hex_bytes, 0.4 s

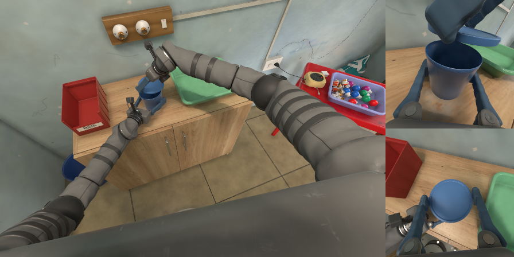R -193 545 597, -46 79 39, 66 2 75, 117. L -200 649 595, 30 21 93, 95 0 -31, 104. Camera 1413, 0 84 54, 100 0 0

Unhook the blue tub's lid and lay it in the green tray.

7E48417F27EB807816319800800800800800800508
